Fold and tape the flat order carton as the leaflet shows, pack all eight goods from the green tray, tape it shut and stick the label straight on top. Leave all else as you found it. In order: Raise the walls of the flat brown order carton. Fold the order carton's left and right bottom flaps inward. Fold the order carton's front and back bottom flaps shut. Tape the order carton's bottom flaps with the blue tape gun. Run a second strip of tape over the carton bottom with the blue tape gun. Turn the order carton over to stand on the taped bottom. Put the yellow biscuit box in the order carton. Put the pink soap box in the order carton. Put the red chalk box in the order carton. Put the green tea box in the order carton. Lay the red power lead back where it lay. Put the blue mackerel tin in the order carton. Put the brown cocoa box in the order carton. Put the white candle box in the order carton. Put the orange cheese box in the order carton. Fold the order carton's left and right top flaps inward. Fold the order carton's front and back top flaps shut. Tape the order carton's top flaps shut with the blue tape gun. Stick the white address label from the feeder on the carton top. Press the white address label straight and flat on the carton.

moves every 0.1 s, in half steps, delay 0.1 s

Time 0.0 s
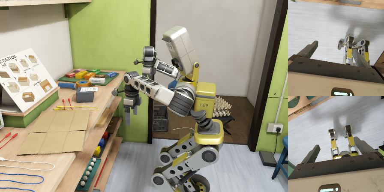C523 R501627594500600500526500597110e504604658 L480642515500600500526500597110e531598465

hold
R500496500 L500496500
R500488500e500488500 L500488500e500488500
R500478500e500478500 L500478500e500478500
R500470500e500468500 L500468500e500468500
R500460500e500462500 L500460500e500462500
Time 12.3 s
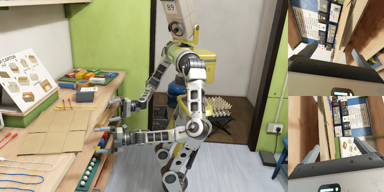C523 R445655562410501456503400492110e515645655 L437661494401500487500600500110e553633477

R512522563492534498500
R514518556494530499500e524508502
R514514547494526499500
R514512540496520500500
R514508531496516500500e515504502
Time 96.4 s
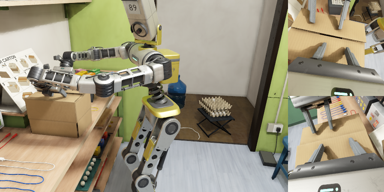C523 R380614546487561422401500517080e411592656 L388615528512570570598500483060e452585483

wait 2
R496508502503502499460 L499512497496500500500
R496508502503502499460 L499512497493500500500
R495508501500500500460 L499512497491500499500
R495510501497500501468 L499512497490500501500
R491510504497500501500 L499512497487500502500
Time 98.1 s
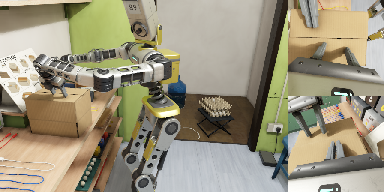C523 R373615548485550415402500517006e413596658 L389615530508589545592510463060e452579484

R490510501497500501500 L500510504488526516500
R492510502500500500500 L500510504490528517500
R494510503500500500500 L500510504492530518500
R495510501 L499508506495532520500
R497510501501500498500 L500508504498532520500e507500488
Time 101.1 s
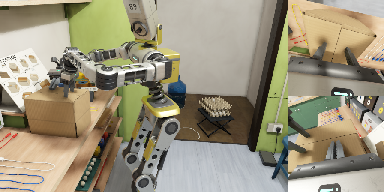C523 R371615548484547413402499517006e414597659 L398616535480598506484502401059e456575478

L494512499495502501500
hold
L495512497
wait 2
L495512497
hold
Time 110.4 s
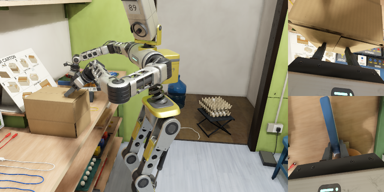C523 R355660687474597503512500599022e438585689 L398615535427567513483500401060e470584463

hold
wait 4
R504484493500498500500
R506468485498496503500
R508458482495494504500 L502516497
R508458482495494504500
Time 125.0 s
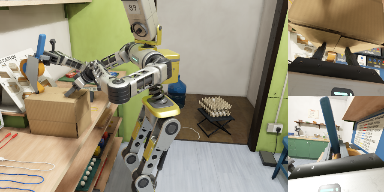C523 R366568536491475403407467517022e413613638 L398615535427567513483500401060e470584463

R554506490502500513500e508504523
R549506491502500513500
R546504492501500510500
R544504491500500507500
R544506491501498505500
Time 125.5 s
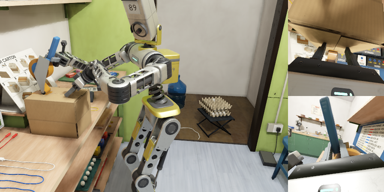C523 R380569534494476403412456516022e415614643 L398615535427567513483500401060e470584463

R539506492
R534504494500500500500
R526502494
R522502494e496486514
R515502497
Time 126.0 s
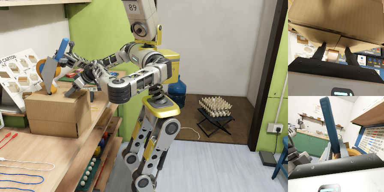C523 R390570532495477403413453516022e415613647 L398615535427567513483500401060e470584463

R511504497
hold
hold
L499514497
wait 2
L507508492
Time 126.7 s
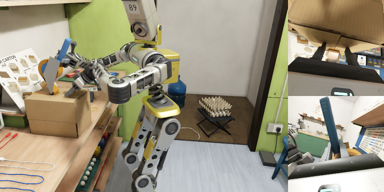C523 R392570531495477403414452516022e415611648 L398615535427567513483500401060e470584463

L512500486
L514492483
L512486479
L509484475501498498500
L508486470503496495500
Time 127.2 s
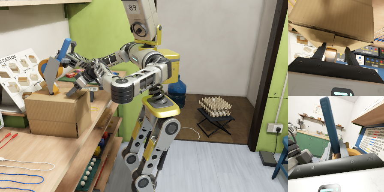C523 R392570531495477403413453516022e415611648 L402613531428568512484500401060e474583461

L508488463506492490500
L505490455508488486500
L503492455511484485500
L502494460512482484500
L500496468513482482500
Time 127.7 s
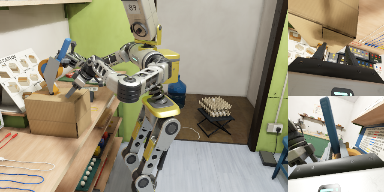C523 R392570531495477403413453516022e415611648 L403610519435576510496510401060e481579456

L497500473513482482500
L494500478513482482500
L495500481511480481500
L495500481514480480500
L496502484515478478500
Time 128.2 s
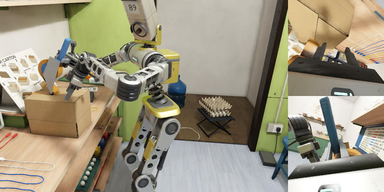C523 R392570531495477403413453516022e415611648 L402610514447584509515520403060e480578456

L496502484516478477500
L495500485516476477500
L494500487516476477500
L493500492516476477500
L494500494516476477500
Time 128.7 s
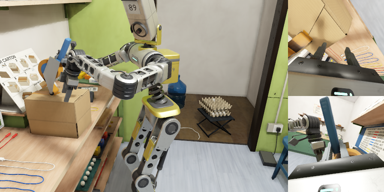C523 R392570531495477403413453516022e415611648 L401610509466593513543528414060e475577459

L496500495516478477500
L497500498516478477500
L496500502516480477500
L495502504515480478500
L495504504515478478500
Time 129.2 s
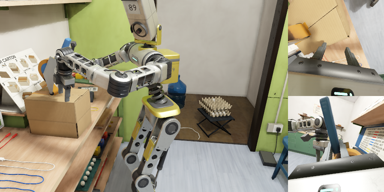C523 R392570531495477403413453516022e415611648 L400610509482596521564528428060e471577462

L493504508515478478500
L491504508515480478500
L491504508514480480500e481496517
L492504509514478480500
L491504511514478480500
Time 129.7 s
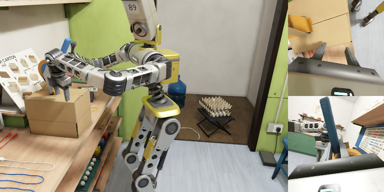C523 R392570531495477403413453516022e415611648 L398611511496595532582522447060e466577467

L489506512514480480500
L489506512514482480500
L490506513513482482500
L490506513512482484500
L490506513512482484500
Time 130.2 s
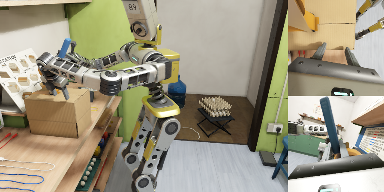C523 R392570531495477403413453516022e415611648 L395612515506589545594510467060e460579472

L488508516513482482500
L487510518512484484500
L490514517511486485500
L494516515507488488500
L497520510
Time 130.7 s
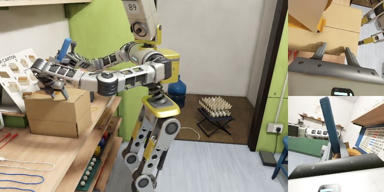C523 R392570531495477403413453516022e415611648 L393615519511583555598499481060e457581476

L498522503501498498500
hold
L499520497
hold
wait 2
R506504497500500500500
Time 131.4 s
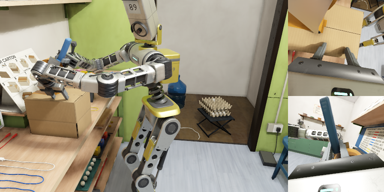C523 R393570531495477403413452516022e415611648 L393616520511582557598499482059e457583477

R519504495
R527504493502500501500
R533504491501500503500e484450521
R540504491500498504500
R547506490501498505500
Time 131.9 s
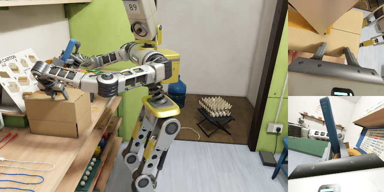C523 R400570530496477403415449516022e412601652 L393616520511582557598499482059e457583477

R553508491502500508500
R553510491502502513500
R565512487504500516500
R572514484504500516500
R573516485504500516500
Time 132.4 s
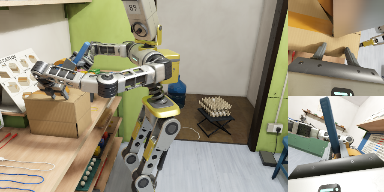C523 R417572527498479402422440514022e407577651 L393616520511582557598499482059e457583477

R572516486504498516500
R565516487503498515500
R558514487502500513500
R550512489501500510500
R542510492502498508500
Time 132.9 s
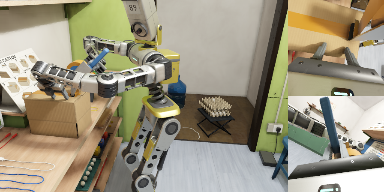C523 R434576524501482402431429513022e405570643 L393616520511582557598499482059e457583477

R540510491501498505500
R543512490501500505500
R535512492501500505500
R521512496
R513514498499500502500
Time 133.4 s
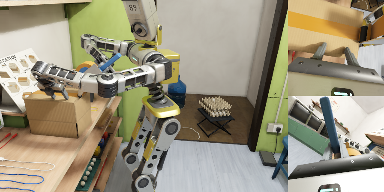C523 R446579522503484401438423511022e404566632 L393616520511582557598499482059e457583477

R509516496500500504500
R509518496500500507500
R505520499
R504524498501500505500
R502526497500498507500
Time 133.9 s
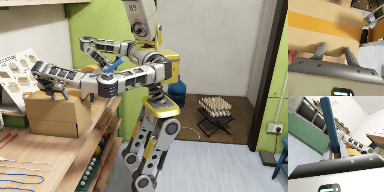C523 R449584521503484401439422511022e404570628 L393616520511582557598499482059e457583477

R502530497500500507500
R501534498501500505500
R503534499500500507500
R503534499500500507500
R501530498500500507500
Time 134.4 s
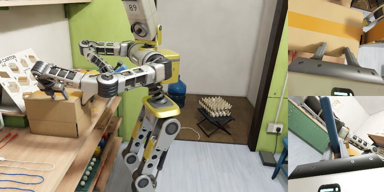C523 R451592521504485401442419510022e403576626 L393616520511582557598499482059e457583477

R499526497501500505500
R499518497
R498510499
hold
hold
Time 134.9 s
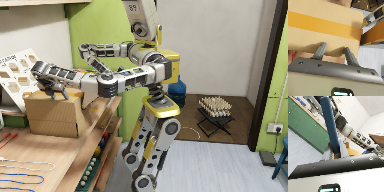C523 R452598521504485401445417510022e403580624 L393616520511582557598499482059e457583477

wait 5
R496500500
hold
hold
R487494499499500497500
R478486501498500492500
R470480504496500486500
R465476505496500484500
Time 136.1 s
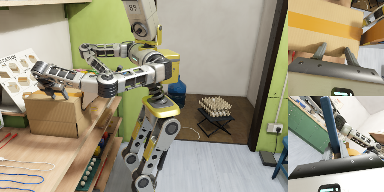C523 R450597521504484401440420510022e403580626 L393616520511582557598499482059e457583477

R462474506497502482500
R459474507496502479500
R458476506497500477500
R459478507496500479500
R459484507495502481500
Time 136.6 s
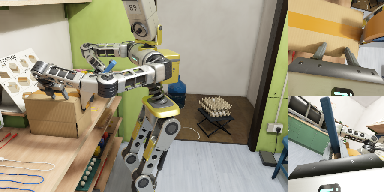C523 R440590523499480402422439513022e404581636 L392616520511582557598499482059e457583477

R460488505497502482500
R463494504498500483500
R463498504499500486500
R466506503499502490500
R468510503499502495500 L501518498498500496500
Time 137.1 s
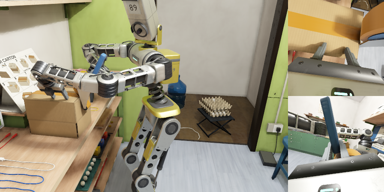C523 R434586524496477403412454515022e405583640 L392616520510582557598500483059e457583477

R474514501501502498500
hold
hold
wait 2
R490514497503504506500
R500510496504506509500
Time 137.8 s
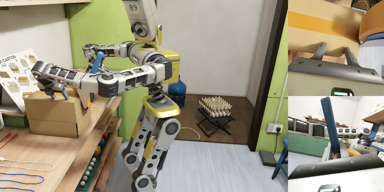C523 R433585524495476403411458515022e405583641 L392616520510582557599500483059e457583477

R507504495504504509500
R511496497505502507500
R509488501502500504500
R503486502501498498500
R493488505500498493500
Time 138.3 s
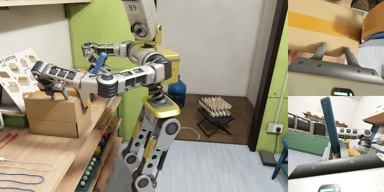C523 R435585524494478403413453516022e404580639 L392616520510581557599499483059e457583477

R489488507498496487500
R484490507497496485500
R482492508499496486500
R488494505501498491500
R495498501
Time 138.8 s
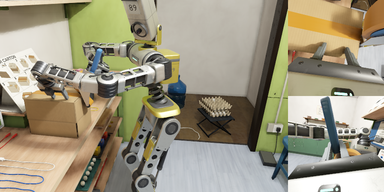C523 R432582526494478403407465513022e405580644 L392616520510581557599499483059e457583477

hold
R498500499499500502500
hold
hold
R496488502498496492500
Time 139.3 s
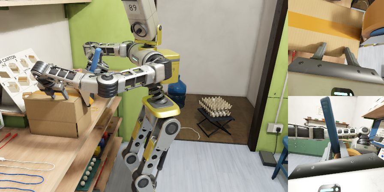C523 R432582526494478403407465513022e405580644 L392616520510581557599499483059e457583477

R495476509498494483500
R493472512498492480500
R489474515499492478500
R483478518500494477500
R479480520500494477500
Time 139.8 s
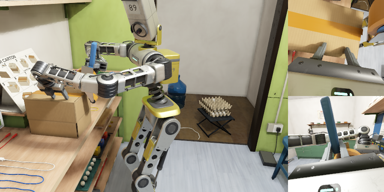C523 R430576529496478403402483508022e407580649 L392616520510581557599499483059e457583477

R475484523500494477500
R472484528501494475500
R470484531502494473500
R470486531502496476500
R480492519502498485500
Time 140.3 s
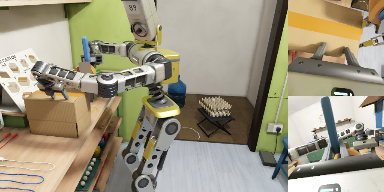C523 R424571537497480402400507502022e411581660 L392616520510581557599499483059e457583477

hold
hold
hold
hold
R480496519503498488500
R464494539505496475500
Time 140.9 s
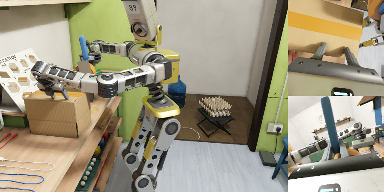C523 R422571539497481402401513501022e414581666 L392616520510581557599499483059e457583477

R454498556508500470500
R450504559510502471500
R447510560512504475500
R444516562515508478500
R445522563515510481500
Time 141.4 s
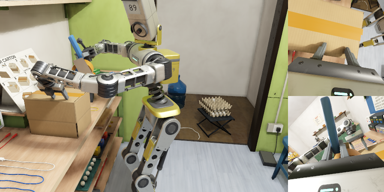C523 R411571553493491401407536504022e425583679 L392616520510581557599499483059e457583477

R444528565514512483500
R445532568516514484500 L501514498
R448534570519516488500 L501510498e500494500
R452536572519516488500 L499504497
R453536574519516488500 L499498497
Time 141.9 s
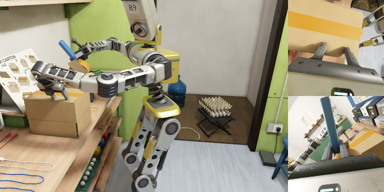C523 R395580574479511403416549523022e442579692 L392616520511582557598499483060e457582477

R456536576519516488500 L499494497
R460534578520518489500 L499492497
R463534580520518489500 L497490498
R465534581520518489500 L493490496
R468534583520518489500 L490490497
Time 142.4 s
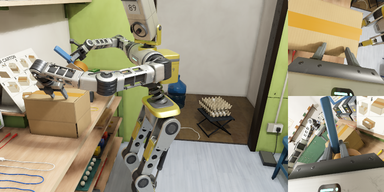C523 R385589593468529410426551543022e451577696 L392614520512582556598498483060e456581478

R473534584519518490500 L489492496
R474534585519518490500 L486494492499500502500
R475536587520518489500 L484494491
R477534588521518487500 L483496493
R478532587521518487500 L484498491
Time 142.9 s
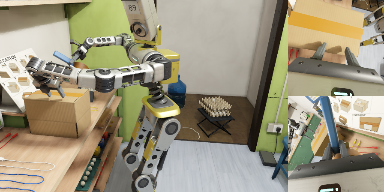C523 R377599617457548424440548564022e461574699 L388612518511582556598498483060e453579481

R481532586519518488500 L486498492
R482534587519518488500e511500502 L488500493
R482534587521518487500 L493500496
R482530584521518487500
R482532584521518484500
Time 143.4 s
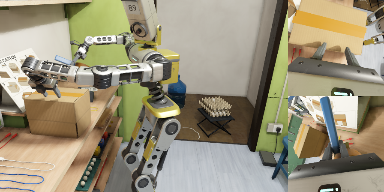C523 R371609643453568444459539583022e465572700 L385611516511582556598498483060e450577486

R482534584521518484500
R480536579520518486500
R478538575520520486500
R476542569521520484500
R475546564521518484500
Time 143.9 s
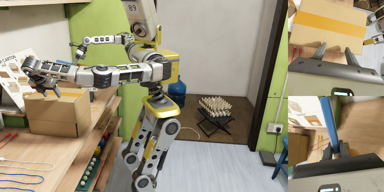C523 R366618663454581464477528593022e462572699 L385611516511582556598498483060e450577486

R473548558521518484500
R474550554518518485500
R478554547516518484500
R481558542516518484500
R484558537518518485500
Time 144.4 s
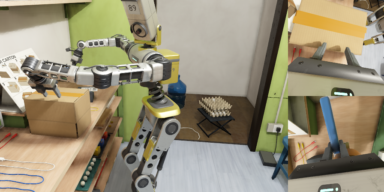C523 R358634680464592488499513599022e449578695 L385612516511582556598498483060e450577486

R488558532516516484500
R492558523512514486500
R495558516509510489500
R498558508506504494500
R501552503
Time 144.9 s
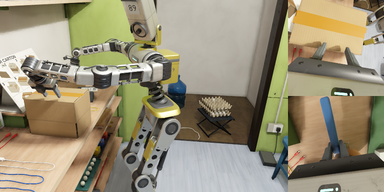C523 R356649687473596502512501599022e441583691 L385612516511582556598498483060e450577486

R503530499501500498500
R503506499
hold
hold
R500496500502500497500
hold
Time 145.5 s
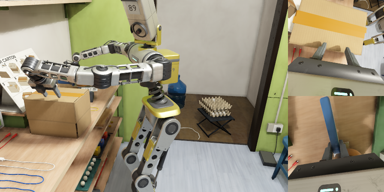C523 R356657687474596503512500599022e440586690 L385612516511582556598498483060e450577486

R501500498
R503504499
R503508499
R502508501e495496497
R502508501
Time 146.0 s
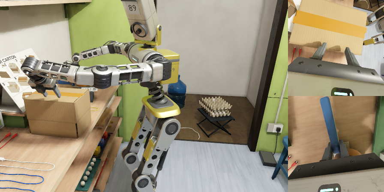C523 R356658687475597503512500599022e439586690 L385612516511582556598498483060e450577486

R502508501
R503510502500500496500
R502508501
R503508499
R503508502501502498500
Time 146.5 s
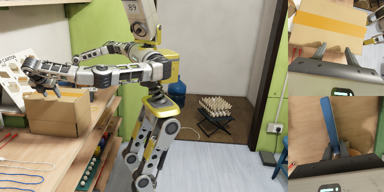C523 R356661687476597503512500599022e438586689 L385612516511582556598498483060e450577486

R503508502
R502506501
R501504498
R501504498
R501504498
